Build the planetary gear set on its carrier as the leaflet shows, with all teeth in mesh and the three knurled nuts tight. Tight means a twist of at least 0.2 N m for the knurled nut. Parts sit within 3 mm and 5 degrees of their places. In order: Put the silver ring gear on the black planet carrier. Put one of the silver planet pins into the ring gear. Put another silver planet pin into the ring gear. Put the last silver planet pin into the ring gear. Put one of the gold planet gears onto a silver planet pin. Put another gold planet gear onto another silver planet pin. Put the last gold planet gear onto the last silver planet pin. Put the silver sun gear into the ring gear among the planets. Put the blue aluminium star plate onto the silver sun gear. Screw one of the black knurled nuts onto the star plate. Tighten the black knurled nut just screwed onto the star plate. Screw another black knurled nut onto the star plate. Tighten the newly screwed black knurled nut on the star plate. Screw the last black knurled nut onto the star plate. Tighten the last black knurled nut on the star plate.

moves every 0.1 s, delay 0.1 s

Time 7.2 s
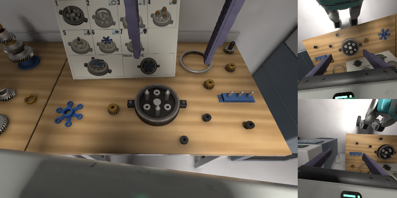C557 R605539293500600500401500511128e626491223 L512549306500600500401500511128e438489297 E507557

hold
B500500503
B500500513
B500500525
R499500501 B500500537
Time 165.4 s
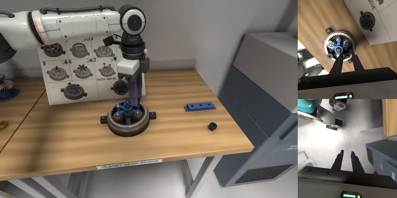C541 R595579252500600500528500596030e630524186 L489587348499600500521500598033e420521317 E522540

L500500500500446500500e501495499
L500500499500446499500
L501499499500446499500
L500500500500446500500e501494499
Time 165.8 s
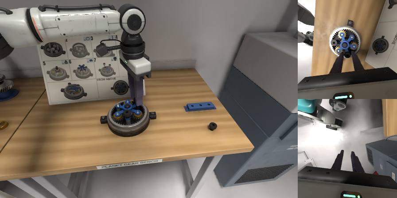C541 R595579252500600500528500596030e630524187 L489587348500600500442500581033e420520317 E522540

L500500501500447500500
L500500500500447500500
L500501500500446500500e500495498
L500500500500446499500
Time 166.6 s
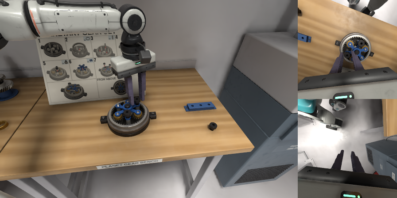C541 R595578252500600500528500596030e630524186 L489587348500600500423500436033e421515316 E522540

L500500500500447499500
L500500500500447500500
L500500500500450500467e502493498
L500500500500469500500
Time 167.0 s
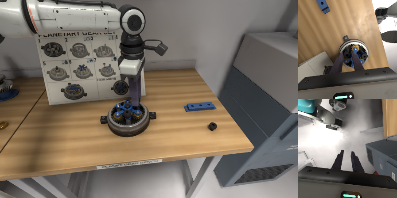C541 R595579252500600500528500596030e630524186 L489587348500600500493500400033e421513315 E522540

L500500500500493500500
L500500500500521500500
L500500500500542500500
L500500499500551500500e498505501
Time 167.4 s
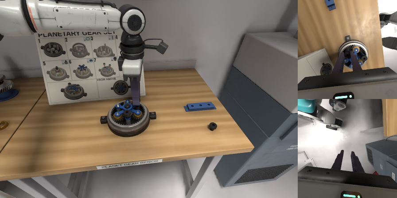C541 R595579252500600500528500596030e630524186 L489587348500600500488500401025e422512315 E522540

L500500499500553500500
L500500499499553500500
L500500498499553500500e500505502
L500500498500553500500
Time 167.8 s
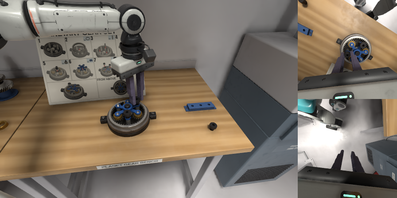C541 R595578252500600500528500596030e630524186 L489587348501600500420500439025e421515316 E522540

L500500498500552501500
L500500498500552501500e500504501
L499500498499553501500
L499500498499553501500
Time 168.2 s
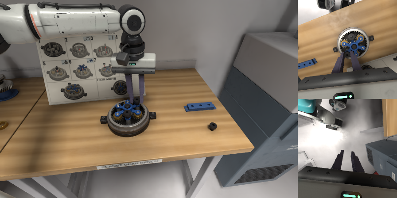C541 R595579252500600500528500596030e630524186 L489587348500600500401500515025e421517316 E522540

L499500498499553501500e500504501
L499500498500553501500
L499500498500552501500
L499500498500552501500e501502501
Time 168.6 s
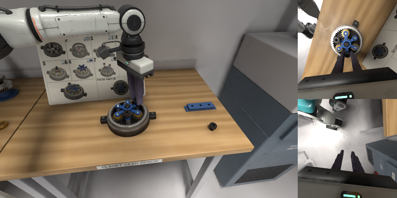C541 R595579252500600500528500596030e630524186 L489587348501600500442500582025e420519317 E522540

L498500499500553501500
L498500499500553501500
L498500499500553501500e501503501
L498500499500553501500
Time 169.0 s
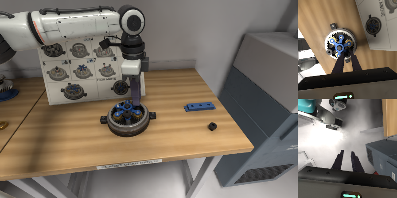C541 R595579252500600500528500596030e630524186 L489587348501600500519500598025e420522317 E522540

L498500499501552501500
L499500500501552501500e499502500
L499500500500553501500
L499500500500553501500
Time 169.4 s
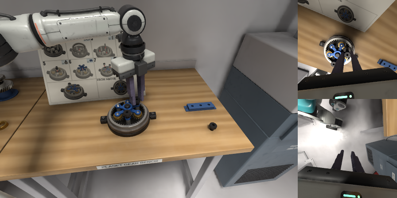C541 R595579252500600500528500596030e630524186 L489587348500600500584500554025e420523318 E522540

L499500500500552500500e499502500
L499500500500552500500
L499500500500549500500
L499500500500531500500
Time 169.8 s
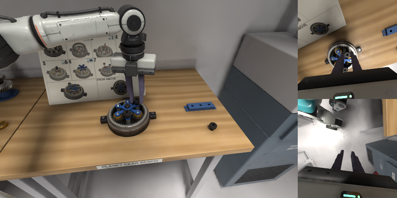C541 R595578252500600500528500596030e630524186 L489587348500600500598500478025e420524318 E522540

hold
L500500500500502500500
hold
L500500500500503500500
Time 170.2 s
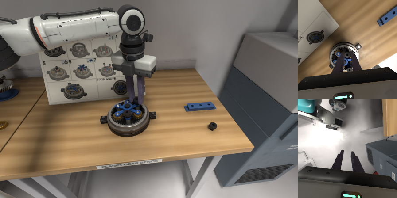C541 R595578252500600500528499596030e630524186 L489587348500600500592500461024e420525318 E522540

L500500500500514500500
L500500500500524500500e501497500
L500500500500518500500
hold
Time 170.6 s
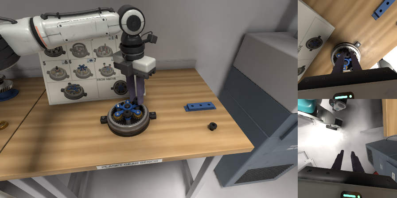C541 R595579252500600500528500596030e630524186 L489587348500600500582500442025e420525318 E522540

hold
L500500500500501500510
L500500500500501500509
hold
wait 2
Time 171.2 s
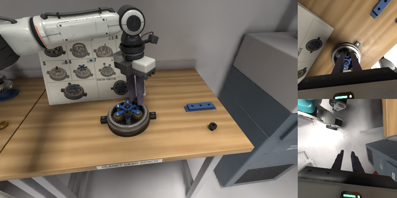C541 R595579252500600500528500596030e630524186 L489587348500600500581500441030e420525318 E522540

hold
hold
hold
L504489498500497500500
L511479497500493500500
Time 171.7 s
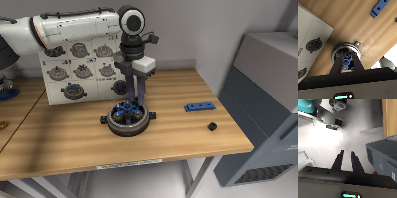C541 R595579252500600500528500596030e630524186 L489587348500600500581500441033e420525318 E522540

L527482493500488500500
L541492489500484500508
L548500488500482501500
L549503488500482500500e543495503
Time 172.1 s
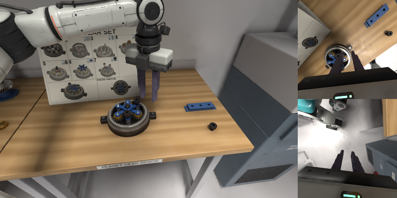C541 R595579252500600500528500596030e630524186 L502581344500600500591500458033e429521320 E522540

L548505487500482499500e541494500
L547505487501482500500e543498498
L548507488501482500500e545501496
L548509488500482499500e545503494
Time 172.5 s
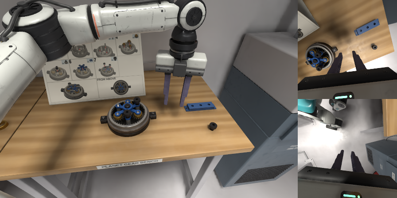C541 R595578252500600500528500596030e630524187 L524583339499600500599501485041e449520320 E522540

L547511488500482499500e544505491
L547512488501482499500e545508488
L546515488501482499500e545510485
L543517489500482499500e543510482
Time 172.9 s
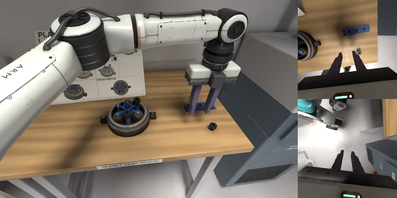C541 R595579252500600500528500596030e630524187 L545588334499600500599501513041e470522316 E522540

L532518492500482499500
L521517495501483500500
L510510498501490500500
hold
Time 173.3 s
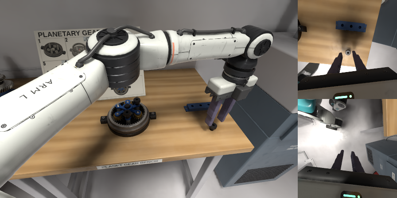C541 R595579252500600500528500596030e630524186 L557595330499600500593501538041e485527309 E522540

L500500501
L500500501500500499500
hold
L500501500
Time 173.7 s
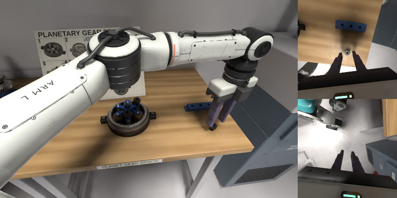C541 R595579252500600500528500596030e630524186 L558596331500600500592500539041e486528309 E522540

L500506500
L500512501
L500514501
L500513501
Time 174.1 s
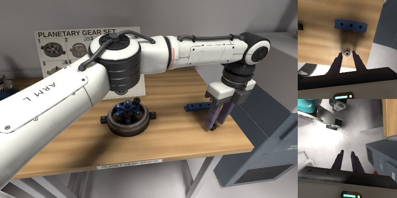C541 R595579252500600500528500596030e630524186 L558599331500600500592500539041e486529309 E522540

L499508500
hold
L500500500
L501500500500500500460
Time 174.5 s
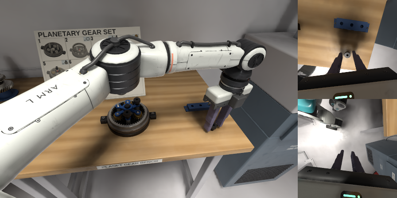C541 R595579252500600500528500596030e630524186 L557602331500600500592500539041e485531309 E522540

hold
L500500500
hold
hold
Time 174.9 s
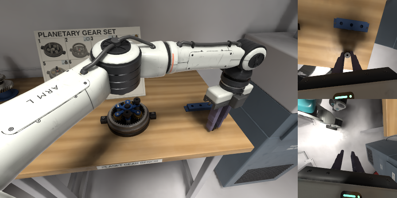C541 R595579252500600500528500596030e630524186 L558602331500600500592500539025e486531309 E522540

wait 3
L496488501500494500500
L489476502500488500500
L477470504500484500500e476478511
L466471506500482500500
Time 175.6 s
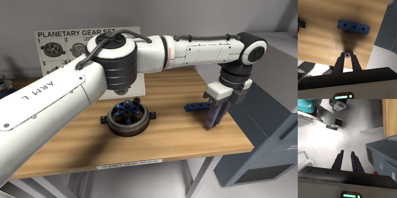C541 R594579252500600500528500596030e630524186 L555597331500600500588500547024e483528311 E522540

L459474507499482500500
L456477507499482501500
L454480508499481501500e457485509
L453483508499481501500e456485506
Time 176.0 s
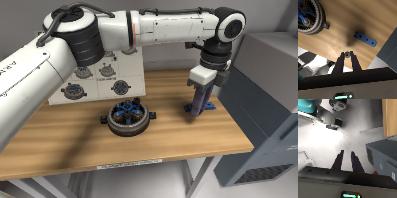C541 R595579252500600500528500596030e630524186 L539585334500600501572499569024e465520317 E522540

L452486509499482501500
L452487509500482501500
L452488508500481501500
L452490508499481500500
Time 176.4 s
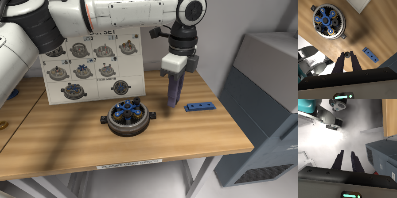C541 R595579252500600500528500596030e630524186 L518579338500600501550499587024e445515319 E522540

L451492509499481500500e457496494
L450495509499482501500e459497492
L451497509500482501500e460501491
L452501509500481501500e461504489
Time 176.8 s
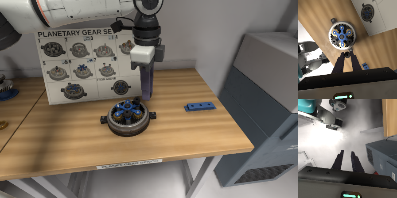C541 R595579252500600500528500596030e630524186 L496575342500600500523500597024e425514317 E522540

L453507509500481501500e463507488
L456513508500482501500e466510488
L469518505500482500500
L483520503499479500500
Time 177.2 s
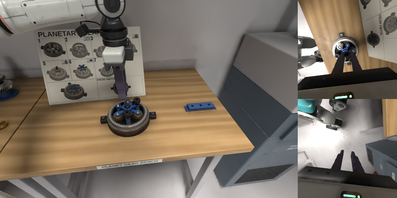C541 R595579252500600500528500596030e630524186 L476578345500600500494500600024e409517311 E522540

L494513501499468500500
L498505500500455501500
L500500500500450500500e501494499
L501499500500449500500
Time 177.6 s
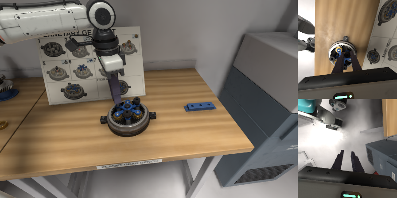C541 R595579252500600500528500596030e630524186 L471584346500600500447500585024e405520310 E522540

L501499500500448500500
L500500500500452500500
L500500500500470499500e499496498
hold
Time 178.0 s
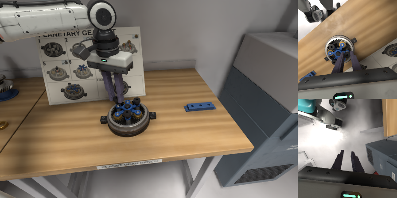C541 R595579252500600500528500596030e630524186 L471584346500600499403500525024e405518310 E522540

L500500500500499500500
hold
hold
L500501500
L500504500
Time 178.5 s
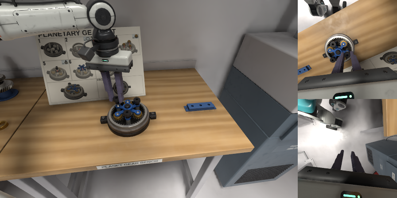C541 R595579252500600500528500596030e630524186 L471584346500600499401500516024e405517310 E522540

L500506500
L500506500500503500500
L500504500500521500500
L500502500500540500500
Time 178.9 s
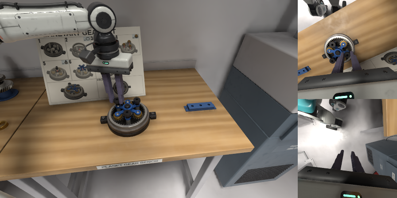C541 R595579252500600500528500596030e630524186 L471586346500600499402500518024e405518310 E522540

L500501500500548500500
L500501500500550500500e499502500
L500501500500551500500
L500501500500551500500
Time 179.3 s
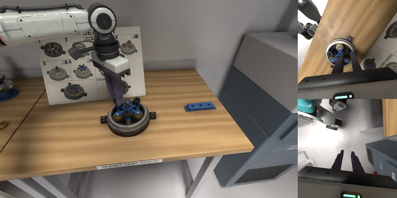C541 R595579252500600500528499596030e630524186 L471586346500600499434500575024e405520310 E522540

L500501500500550500500e499502500
L500501500500550500500
L500501500500551500500
L500501500500551500500
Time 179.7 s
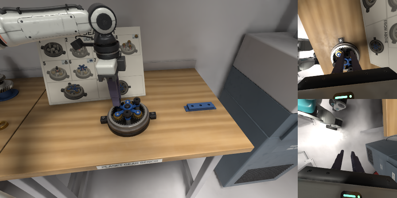C541 R595579252500600500528499596030e630524187 L471586346500600500506500600024e405521311 E522540

L500501500501550500500e500500500
L500501500500550500500
L500501500500550500500
L500501500500550500500
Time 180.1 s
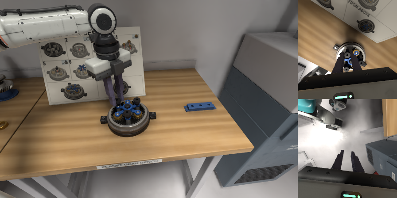C541 R595579252500600500528499596030e630524187 L471586346500600500574500568024e405522311 E522540

L500501500500551500500e499502500
L500501500500551500500
L500501500500550500500
L500501500500550500500e500501500
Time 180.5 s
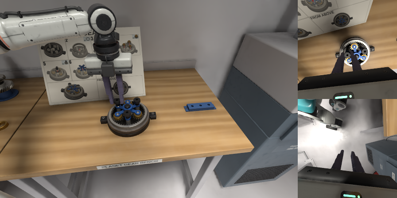C541 R595579252500600500528499596030e630524187 L471586346500600500600500497024e405524311 E522540

L500501500500550500500
L500501500500547500500
L500501500500529500500
L500501500500510500500
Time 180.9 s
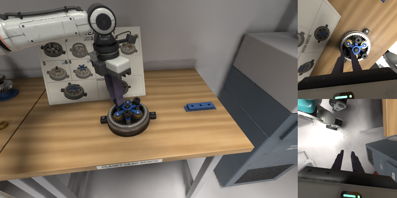C541 R595579252500600500528500596030e630524186 L471586346500600500572500430024e405525311 E522540

hold
hold
L500500499500499500510
L500500499500496500509
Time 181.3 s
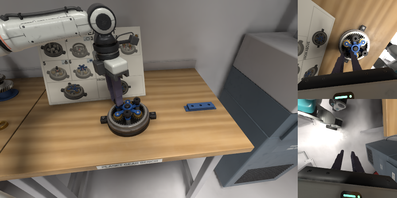C541 R595579252500600500528499596030e630524187 L471586346500600500565500424024e405525311 E522540

L500500499500477500500
L500500499500457500500e500495499
L500499500500448500500
L500499501500446500500
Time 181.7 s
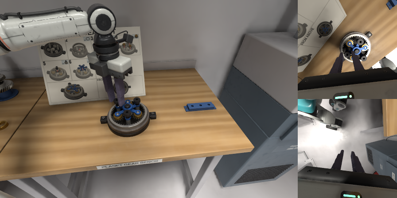C541 R595579252500600500528499596030e630524186 L471586346500600500591500459033e405524311 E522540

L500500501500446500500e500496499
L500500500501446500500
L500499499501446500500
L500500500500446500500
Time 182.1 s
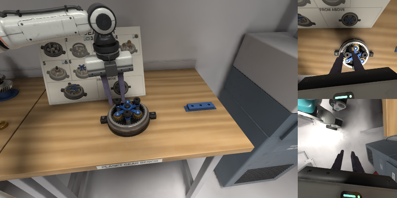C541 R595579252500600500528500596030e630524187 L471586346500600501592500539033e405523311 E522540

L500500500499446500500e502495500
L500500500500446500500
L500500500501446500500
L500501500500447499500e500497499
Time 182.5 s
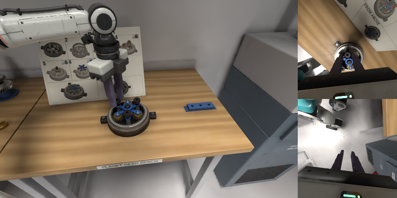C541 R595579252500600500528499596030e630524187 L471586346499600500533500594033e405522311 E522540

L500500500500447499500
L500499500500446500500
L500500500499446500500e501494499
L500500500499446500500
